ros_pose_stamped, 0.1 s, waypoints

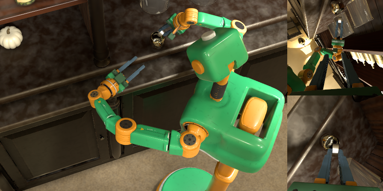R 386 -343 124, 51 -10 -86, 84 -16 52, 16. L 389 -89 224, -30 -95 -7, 88 -31 37, 34. Camera -11 789 1744, 19 -44 -88, -91 -42 2
right_pose: {position: {x: 0.3860, y: -0.3429, z: 0.1243}, orientation: {x: 0.743, y: 0.612, z: 0.170, w: 0.208}}
right_gripper: {position: 0.0162}
left_pose: {position: {x: 0.3890, y: -0.0889, z: 0.2235}, orientation: {x: 0.661, y: 0.311, z: -0.464, w: 0.500}}
left_gripper: {position: 0.0342}

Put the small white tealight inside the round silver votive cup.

right_pose: {position: {x: 0.3991, y: -0.3424, z: 0.0926}, orientation: {x: 0.753, y: 0.621, z: 0.136, w: 0.169}}
right_gripper: {position: 0.0114}
left_pose: {position: {x: 0.3895, y: -0.0887, z: 0.2234}, orientation: {x: 0.660, y: 0.311, z: -0.464, w: 0.502}}
